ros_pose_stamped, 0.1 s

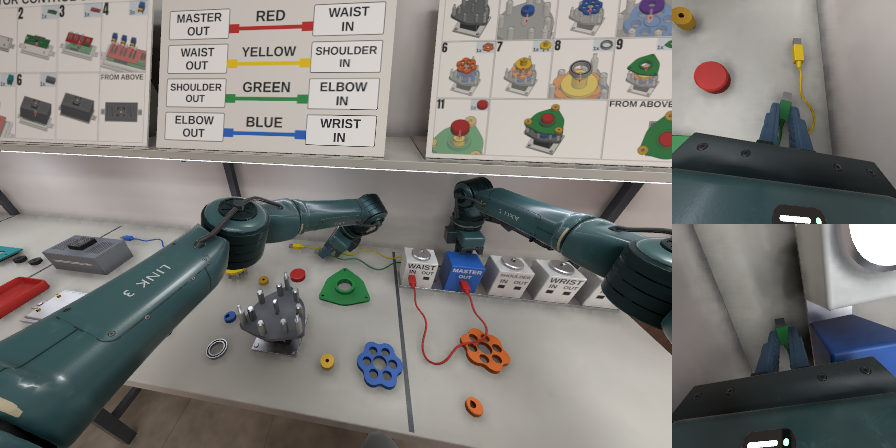R 626 -244 23, -1 -14 -99, -100 -2 1, 14. L 617 128 23, 17 58 -80, 97 -24 4, 14. Base. Camera 118 15 437, 84 13 -53, 16 -99 0
right_pose: {position: {x: 0.6260, y: -0.2443, z: 0.0229}, orientation: {x: 0.711, y: -0.699, z: 0.046, w: 0.051}}
right_gripper: {position: 0.0138}
left_pose: {position: {x: 0.6170, y: 0.1276, z: 0.0228}, orientation: {x: -0.743, y: -0.589, z: -0.260, w: 0.182}}
left_gripper: {position: 0.0138}
base: {forward: 0.0000, left: 0.0000, turn_left: 0.000}

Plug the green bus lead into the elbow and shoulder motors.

right_pose: {position: {x: 0.6307, y: -0.2426, z: 0.0384}, orientation: {x: 0.707, y: -0.691, z: 0.112, w: 0.100}}
right_gripper: {position: 0.0000}
left_pose: {position: {x: 0.6139, y: 0.1242, z: 0.0357}, orientation: {x: -0.748, y: -0.580, z: -0.279, w: 0.164}}
left_gripper: {position: 0.0000}
